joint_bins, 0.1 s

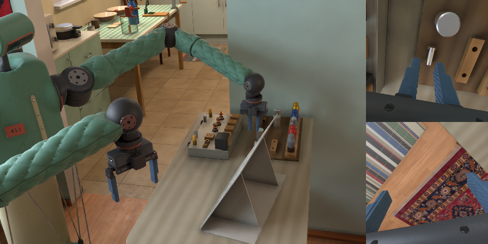R joints 89 17 -70 88 -92 110 -109, 798 68 329, 0 0 -100, 0 100 0, 110. L joints 51 105 -67 100 97 -74 -61, 478 849 97, -1 0 -100, 84 55 -1, 21. Torso joints 580. Base. Camera 1647 -379 972, -73 53 -44, 62 78 -8

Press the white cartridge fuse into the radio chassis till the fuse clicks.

128 128 128 128 128 128 128 255 128 127 128 128 127 129 129 49 128 128 128 128
